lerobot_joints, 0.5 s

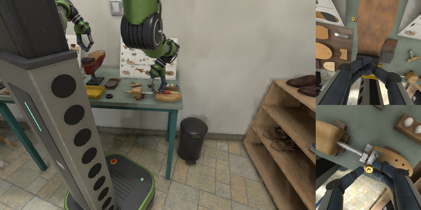R joints -11 -3 79 26 -107 42, 357 -118 859, 0 0 -100, 86 -50 0, 19, tips 0 -19 145, 12 17 146, -12 17 147. L joints 47 -15 119 42 -110 88, 310 367 1027, 0 0 -100, 54 -84 0, 0, tips 0 0 142, 12 0 145, -12 -2 145. Torso joints 833. Base. Camera -292 -503 1265, 72 42 -56, 52 -86 2
{"right_j1.pos": -11.1, "right_j2.pos": -2.6, "right_j3.pos": 79.0, "right_j4.pos": 26.4, "right_j5.pos": -106.9, "right_j6.pos": 42.2, "right_grip.pos": 15, "right_thumb_x.pos": 0.0, "right_thumb_y.pos": -18.5, "right_thumb_z.pos": 145.3, "right_index_x.pos": 11.5, "right_index_y.pos": 16.9, "right_index_z.pos": 146.2, "right_middle_x.pos": -11.5, "right_middle_y.pos": 17.3, "right_middle_z.pos": 146.6, "left_j1.pos": 47.1, "left_j2.pos": -15.0, "left_j3.pos": 119.2, "left_j4.pos": 41.6, "left_j5.pos": -110.1, "left_j6.pos": 88.3, "left_grip.pos": 0, "left_thumb_x.pos": 0.0, "left_thumb_y.pos": 0.3, "left_thumb_z.pos": 142.3, "left_index_x.pos": 11.5, "left_index_y.pos": -0.5, "left_index_z.pos": 144.9, "left_middle_x.pos": -11.5, "left_middle_y.pos": -1.5, "left_middle_z.pos": 144.6, "t1.pos": 833.5, "forward.pos": 0.0, "left.pos": 0.0, "turn_left.pos": 0.0}

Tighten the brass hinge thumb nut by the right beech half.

{"right_j1.pos": -11.1, "right_j2.pos": -2.6, "right_j3.pos": 79.0, "right_j4.pos": 26.4, "right_j5.pos": -106.9, "right_j6.pos": 42.3, "right_grip.pos": 0, "right_thumb_x.pos": 0.0, "right_thumb_y.pos": -7.5, "right_thumb_z.pos": 142.6, "right_index_x.pos": 11.5, "right_index_y.pos": 8.1, "right_index_z.pos": 144.7, "right_middle_x.pos": -11.5, "right_middle_y.pos": 5.3, "right_middle_z.pos": 144.3, "left_j1.pos": 47.1, "left_j2.pos": -15.0, "left_j3.pos": 119.2, "left_j4.pos": 41.6, "left_j5.pos": -110.1, "left_j6.pos": 88.3, "left_grip.pos": 0, "left_thumb_x.pos": 0.0, "left_thumb_y.pos": -19.2, "left_thumb_z.pos": 129.6, "left_index_x.pos": 11.5, "left_index_y.pos": 16.8, "left_index_z.pos": 135.2, "left_middle_x.pos": -11.5, "left_middle_y.pos": 14.9, "left_middle_z.pos": 135.6, "t1.pos": 833.4, "forward.pos": 0.0, "left.pos": -0.2, "turn_left.pos": 0.0}
